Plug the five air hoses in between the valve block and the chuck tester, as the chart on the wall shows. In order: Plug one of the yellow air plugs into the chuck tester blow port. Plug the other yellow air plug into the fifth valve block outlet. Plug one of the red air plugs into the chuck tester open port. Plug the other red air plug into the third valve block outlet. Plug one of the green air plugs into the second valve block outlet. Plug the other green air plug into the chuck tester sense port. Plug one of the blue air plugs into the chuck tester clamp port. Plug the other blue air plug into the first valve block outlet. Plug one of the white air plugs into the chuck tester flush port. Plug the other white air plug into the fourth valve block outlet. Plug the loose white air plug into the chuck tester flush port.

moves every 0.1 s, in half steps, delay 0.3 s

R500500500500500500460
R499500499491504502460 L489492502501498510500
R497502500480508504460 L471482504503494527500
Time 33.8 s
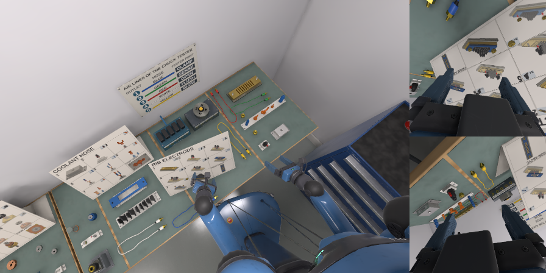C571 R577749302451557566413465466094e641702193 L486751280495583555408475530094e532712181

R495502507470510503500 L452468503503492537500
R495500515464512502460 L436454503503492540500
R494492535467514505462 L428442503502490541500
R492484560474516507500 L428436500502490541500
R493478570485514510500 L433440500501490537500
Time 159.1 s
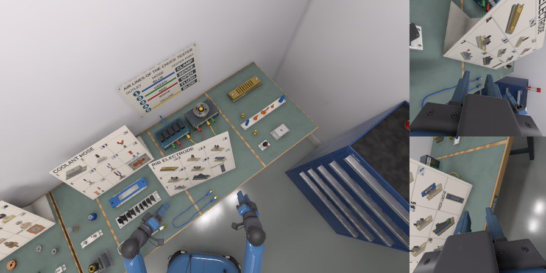C571 R533763260493569572576551459032e532750142 L441750247545558568563426521032e420755137

R403510476471530473500 L531510525504516504500
R411510477469528473500 L527510523504518504500
R423514478471524475500 L522508520504520504500
R454526487480514482500 L515506510504518504500
R486536497491506491500 L508502501502518504500
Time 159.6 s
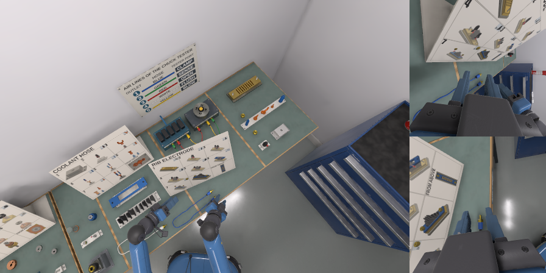C571 R506766253529581552568521430032e514744151 L450754255555557561569428506032e421753146

R500526502 L504498500
L502498500500504502500
hold
hold
hold
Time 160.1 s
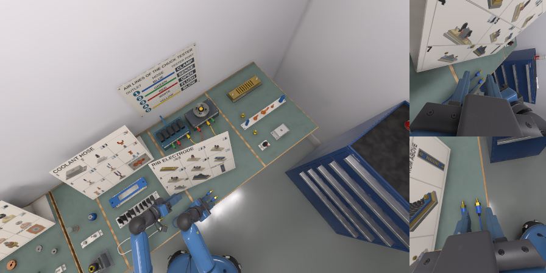C571 R495773251546581535560500420032e503736159 L454755258563557553571430493032e420750152

hold
hold
R502500500
hold
hold
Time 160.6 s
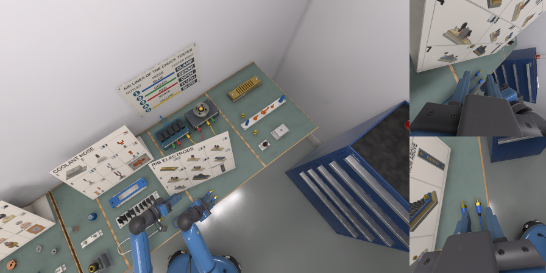C571 R495773251546582535560500420032e503736159 L454755258563557553571430492032e420750152

hold
R505524506498502500500
R511546511
R513550511
R511544509
R509534505
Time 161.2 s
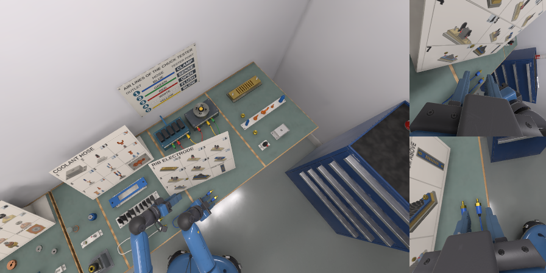C571 R496775251546582534560500420032e504736160 L454755258563557553571430492032e420750152

R506522503
R502514502
R502508500
hold
R500500500
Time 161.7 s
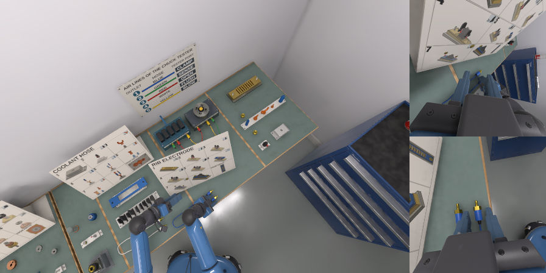C571 R498786254546582534560500420032e505735161 L454755258563557553571430492032e420750152

R500498500500500500468
R500498500
hold
hold
hold
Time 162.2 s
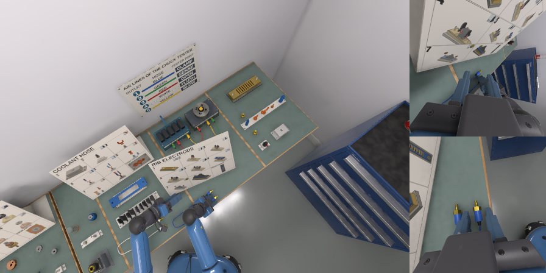C571 R499787254546582534560500420031e505735161 L454755258563557553571430492032e420750152

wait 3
R500470500 L502502498501508508500
R502444498504500500500 L508504497502518518500
R513450491514498497500 L528508501501530524500
R526472481525494493500 L553516505501538530500
R537492474533490492500 L573522508502542536500
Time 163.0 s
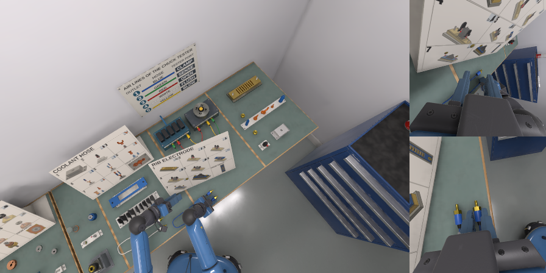C571 R499785254546582534560500420016e505736161 L454756257562559551572432490032e420750153

R541508470537488490500 L581524508502546540500
R537510472533490490500 L577522506504546542500
R532508475523492494500 L567520505504544542500
R526506477516494496500 L559520502504544542500
R524506477510496499500 L555520502505544544500
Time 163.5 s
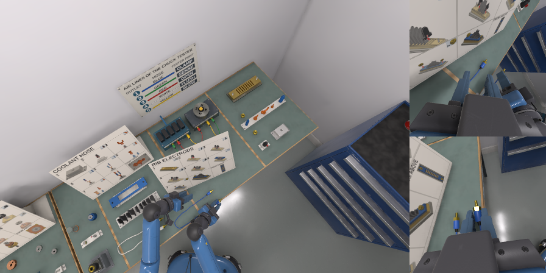C571 R506779249546569556566516426016e512748144 L469761259557577530581456461032e428742167

R524506475502496502500 L551522503505542544500
R524506475500496502500 L547526503504540542500
R516504482504496500500 L534536502503528530500
R507500491508496499500 L518542502504514516500
L504530502
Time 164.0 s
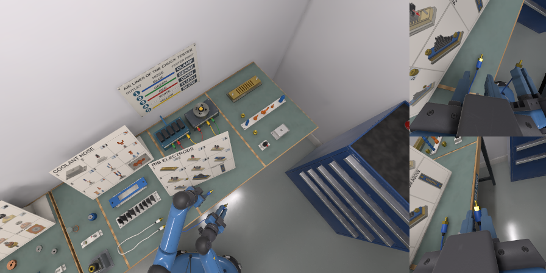C571 R513780242544560567570524433016e519754130 L486767261530594514567490427032e443730179

hold
hold
hold
R502500498
hold
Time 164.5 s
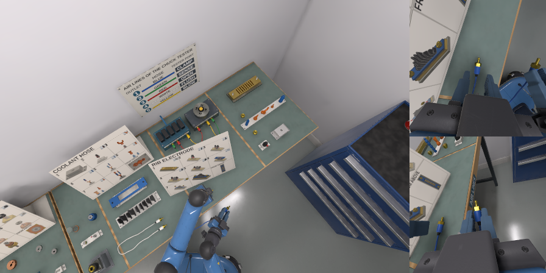C571 R516781240542557570572526435016e522755125 L491775261517598512557501418032e450725181

L502498500
hold
hold
hold
L502522500498496500500
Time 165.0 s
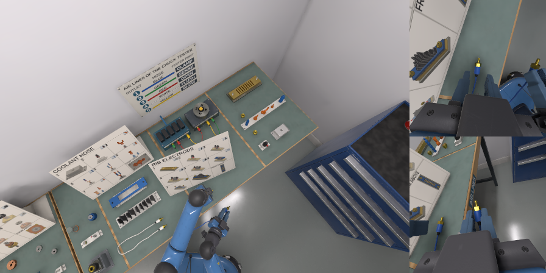C571 R516781240542557570572526435016e522755125 L491775261517598513557501418032e450725181

L502544500498492500500
L502548502
L502544502
L502532502
L502522502
L500514500
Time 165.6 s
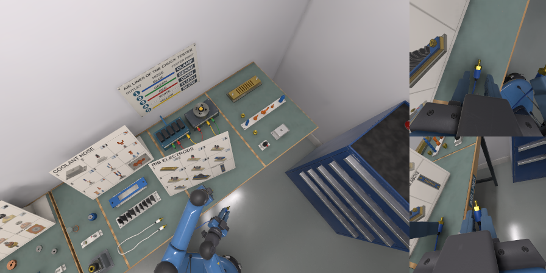C571 R516781240542557570572526435016e522755125 L492783261516598512560500420032e450724181

L500508498
hold
hold
L500500500500500500468
L500500500
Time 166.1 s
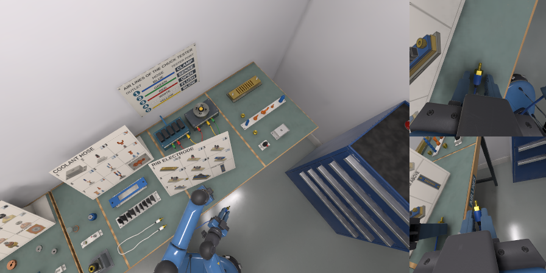C571 R516781240542557570572526435016e522755125 L492789262517598512560500420032e450724182

hold
hold
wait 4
R498496502503496506500 L500470500
R496490504503494512500 L498440502500496498500
R495464511503492514500 L494432505499488488500
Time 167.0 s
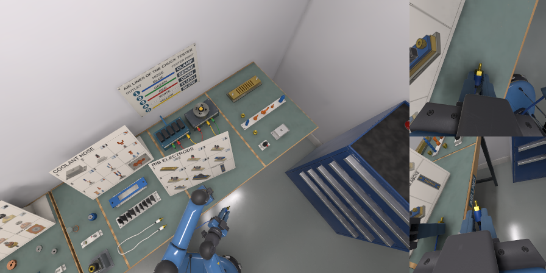C571 R516781240542557570572526435016e522755125 L492789262517598512560500420016e450723182

R494434521505492514500 L493436509498480478500
R493408529507492513500 L490438515497472470500
R491394533507490513500 L484440520494466462500
R490390535505490512500 L482440522492466459500
R490388537505492512500 L482438524492466459500
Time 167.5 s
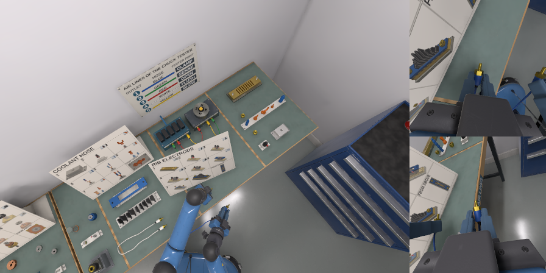C571 R515773242532559574572535440016e523755126 L491775263524596514566494426016e447726181

R490388537505492512500 L482438522492468461500
R490388537505492514500 L478436520490468461500
R490388537505492514500 L476432521490470461500
R488390539503492514500 L474430521490474465500
R486390540504494516500 L472430519489476469500
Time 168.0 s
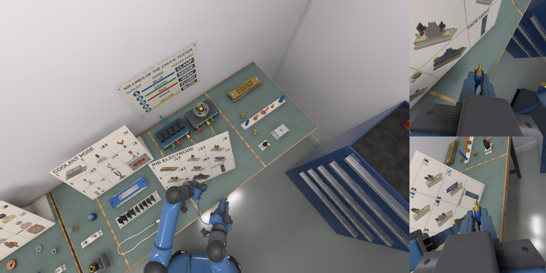C571 R512743252519558579572547449016e520751140 L486758269552583521579462451016e437729182

R488390539504494516500 L470430519489478471500
R488390539502494516500 L470430519490482477500
R488390539500494516500 L470430517490484481500
R490390539499496514500 L468432517491486487500
R490390539499498514500 L468430517491488491500
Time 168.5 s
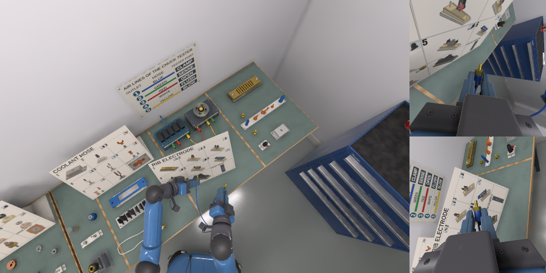C571 R508712263505556582568559456016e517738162 L478739275570565529571434477016e429728183

R490390539499498514500 L468428519494490497500
R492392539499498512500 L466430520494492501500
R494400535499498512500 L466432520492492501500
R493410531499498514500 L470438517492492499500
R494430523502496518500 L477448514491488493500
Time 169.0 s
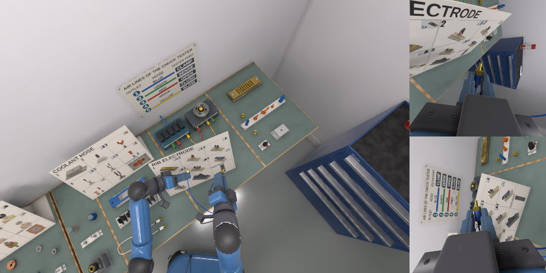C571 R505681275494557582560567457016e516714183 L470719280573559533565424491016e424721189

R495450515502494520500 L485460512490486485500
R497474508501496514500 L494478505495492488500
R498490502
L500500500500498498500
hold
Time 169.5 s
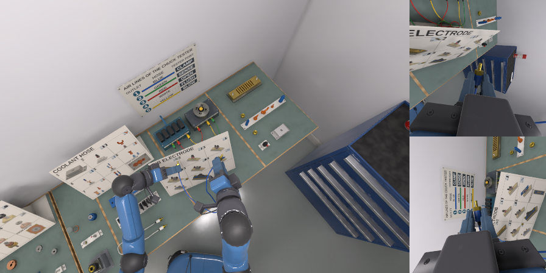C571 R503660282483556581551575458016e519695193 L462704284573558535561421505016e420712196

hold
hold
hold
hold
R500500498
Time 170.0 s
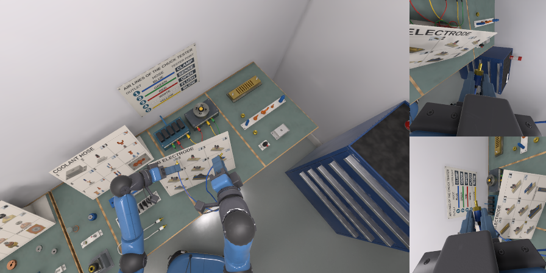C571 R503658283481556581549577459016e519694194 L462703285574557536559419506016e420712196

hold
hold
hold
B501499500
B503497502
B505495505
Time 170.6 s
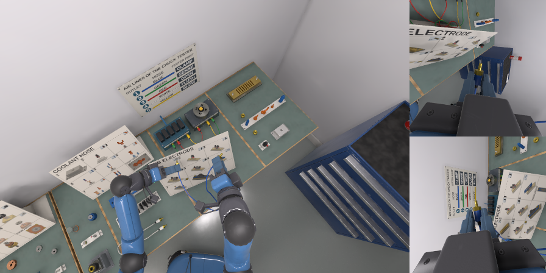C571 R503659283481556581549577459016e519694193 L462703285574557536559419506016e420712195

B508492507
B510490509
B513487512
B515484514
B518482516
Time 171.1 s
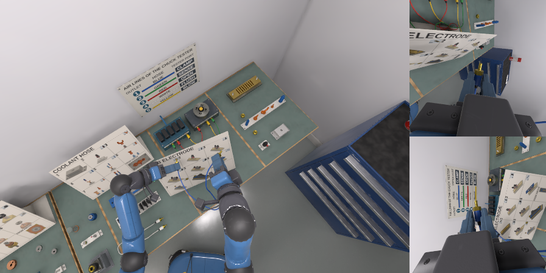C571 R503658285480555581550577460016e520694196 L462703287573557538559419507016e421712197

B520481518
B522478520
B523476522
B526475524
B527474525
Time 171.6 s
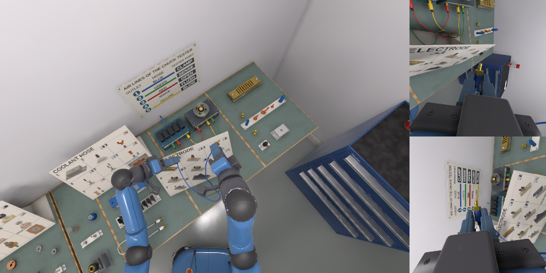C571 R501658296475555579552577463016e524694207 L460703295571557542558419511016e425712202

B528472525
B529471526
B530471528
B531470529
B531469528
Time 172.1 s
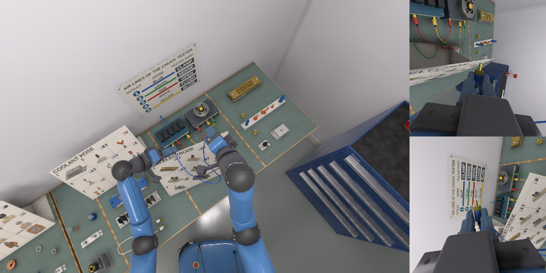C571 R497659312468556577556577468016e528694224 L457703306567557549557419516016e430712210

B531469528
B531470528
B531470528
B530470528
B530471527
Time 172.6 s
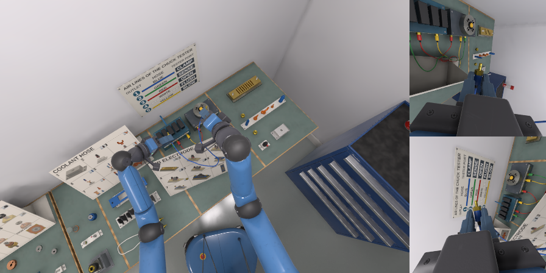C571 R491659329459556572559577474016e531694246 L451703319561557556555419522016e436712221

B529472526
B527474524
B525475523
B524476522
B522478520
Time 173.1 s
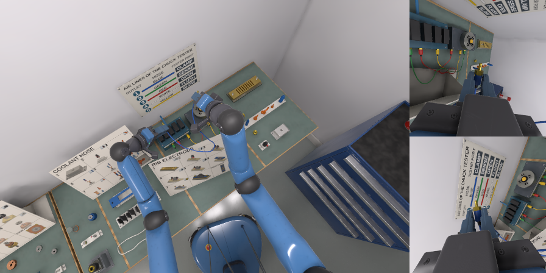C571 R483659345452556568561577481016e532694267 L445703331555557562552419528016e439712232

B520480518
B518482517
L499498497 B515485515
B513487512
B510489509
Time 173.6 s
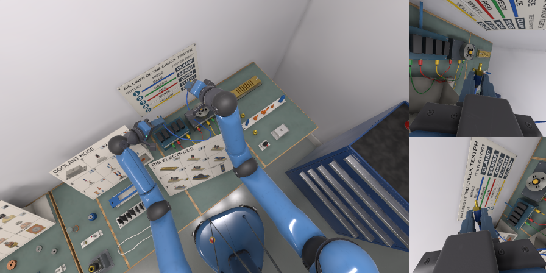C571 R477659357447556564563577486016e531694283 L439703340550557566550419532016e442712241

B508492507
B505495505
hold
hold
hold
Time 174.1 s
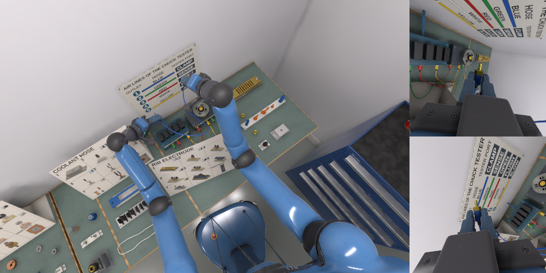C571 R473659362444556562563577488016e530694291 L436703344547557568549419534016e443712245

hold
hold
hold
hold
hold
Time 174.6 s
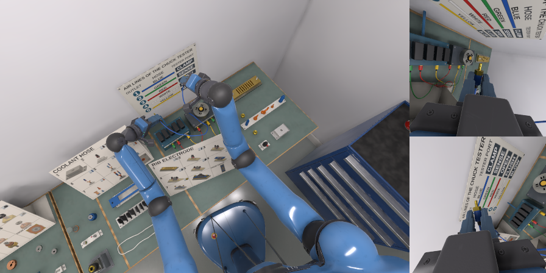C571 R472658362444555562563577488016e530694292 L436703343547557568548419534016e443712246

hold
hold
hold
R485514485503492497500 L505502489501510494500
R467530471508482492500 L509506480499522487500
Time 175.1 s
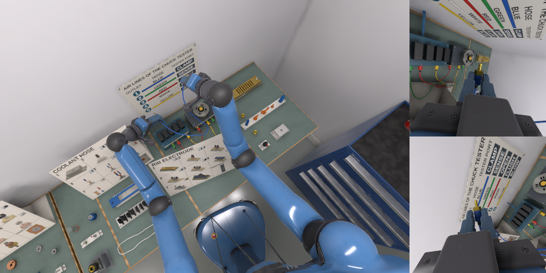C571 R473659362444556562563577488016e530694292 L436703344547557568548419534016e443712246

R448546469508480491500 L502516490499528482500
R434560476507482490500 L495530507498528484500
R435576485503482493500 L489554521500518489500
R449586493499482497500 L484580528501506494500
R472590490495486502500 L488598512502498496500
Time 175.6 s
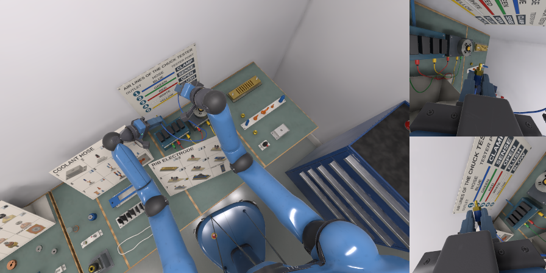C571 R464666357440556557568573500016e528699289 L437706342563551558545415526016e440710246

R492588483494488504500 L496606489500494500500
R503584477495490502500 L500610470501492503500
R507578475495492502500 L500606459501490503500
R508572475495494502500 L500604454502490501500
R511570479495494502500 L501602452501492503500
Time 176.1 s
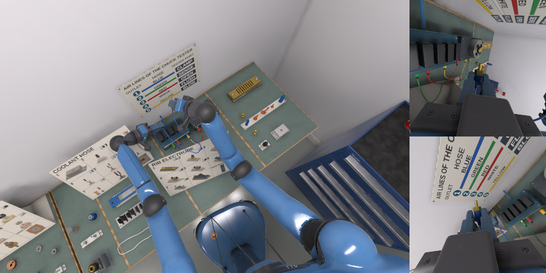C571 R454691353433558547568573508016e530711282 L434731344567548556542412525016e438708245

R511568479495494502500 L503602451499494502500
R513564480495494502500 L506600450499492502500
R513558480495494502500 L505594452501492503500
R512550481495492502500 L504586456501494503500
R509536484497492501500 L503570467502496501500
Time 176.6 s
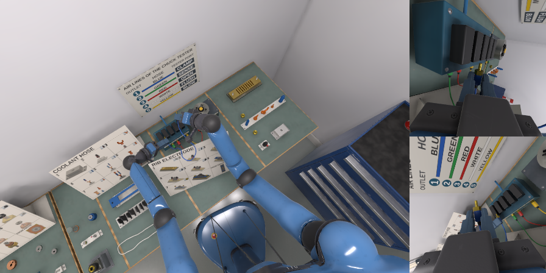C571 R457711347429559540566574508016e537725275 L434760331562549562541413527016e444730231

R502526490497492501500 L504580469491496501500
R496516498498494499500 L501554487
L497512503
R500498500
hold
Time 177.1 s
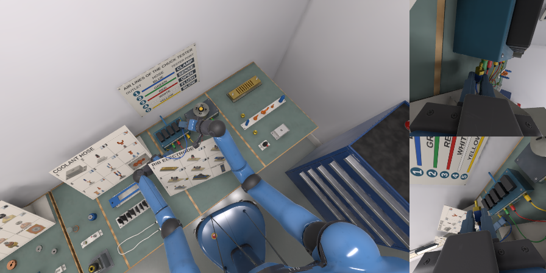C571 R460722342426559533565576510016e543733271 L436780321558548566542413528014e450740220

hold
hold
L498500499
L499500497
hold
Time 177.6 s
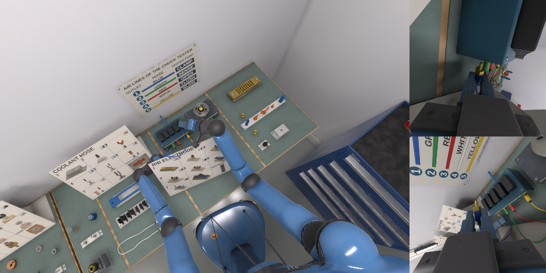C571 R460722343426559533565575511016e543733271 L436780322557549565541414529014e450740221

hold
hold
R501498498 L501498498
L504500495 B503501500
L509500489 B506502500
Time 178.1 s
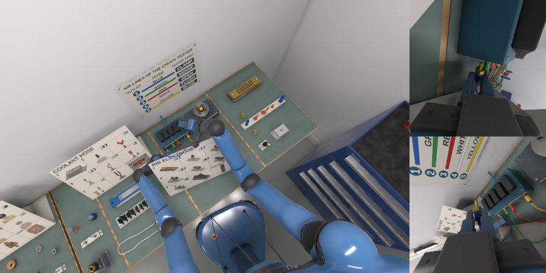C571 R460722343426559533565575511016e543733271 L436780321558549565541414529014e450740220

L511500485 B509502500
L512502483 B511502500
L514500482 B513503500
L518500479 B513503500
L517500477 B513503500
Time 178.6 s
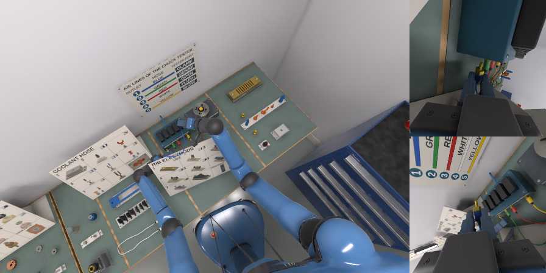C571 R458722345426559533565575511016e542733273 L436780321557549565541414529014e451742220

L516500478 B512503500
L512498481 B510503500
L510498487 B508502500
L508498491 B506501500
L504498495
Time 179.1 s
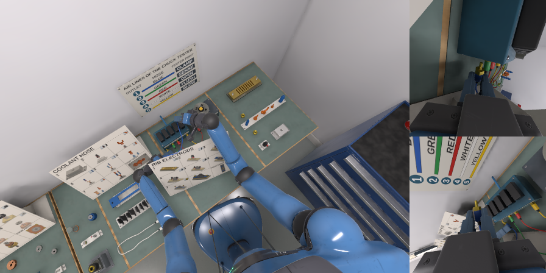C571 R453722351426559532565575511016e537733279 L436780321557549565541414529014e451747220

hold
hold
hold
hold
L500500500
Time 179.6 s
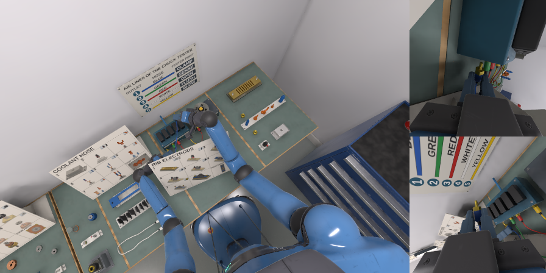C571 R452722353426559533565575511016e536733281 L436780321558549565541414529014e451748220

hold
hold
hold
L501500498490522493500
L501500498480542487500
L498496499481540488500
